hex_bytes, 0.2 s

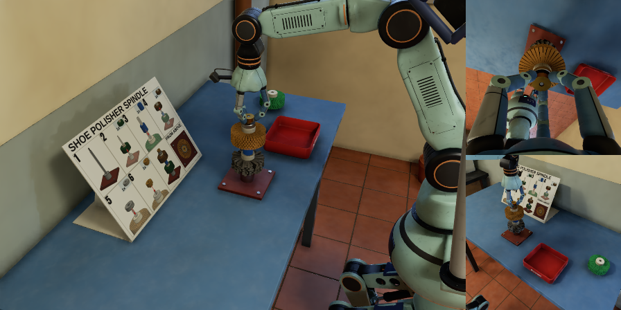R 39 583 1015, 0 100 0, 52 0 85, 25, tips 0 -21 146, 15 10 146, -20 11 146. Camera 815, 0 58 82, 100 0 0

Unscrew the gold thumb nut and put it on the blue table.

8057F880A7E880C47CEFA8008337D57CB7D17C38487DB7C8
